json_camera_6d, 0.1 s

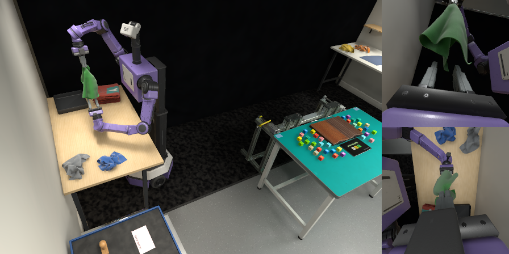R -718 -417 1717, 8 87 48, -80 34 -50, 2. L -729 -205 1876, -28 -96 -1, 87 -26 42, 40. Base. Camera 2219, 8 -75 -65
{"right": {"position": [-0.718, -0.417, 1.717], "rotation": [0.601, 0.342, -0.722, -0.795, 0.343, -0.499], "gripper": 0.002}, "left": {"position": [-0.729, -0.205, 1.876], "rotation": [0.401, -0.111, -0.909, 0.872, -0.259, 0.416], "gripper": 0.040}, "base": [0.000, 0.000, 0.000]}

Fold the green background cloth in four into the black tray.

{"right": {"position": [-0.718, -0.417, 1.716], "rotation": [0.601, 0.343, -0.722, -0.796, 0.343, -0.499], "gripper": 0.003}, "left": {"position": [-0.731, -0.216, 1.873], "rotation": [0.401, -0.112, -0.909, 0.871, -0.261, 0.416], "gripper": 0.040}, "base": [0.000, 0.000, 0.000]}
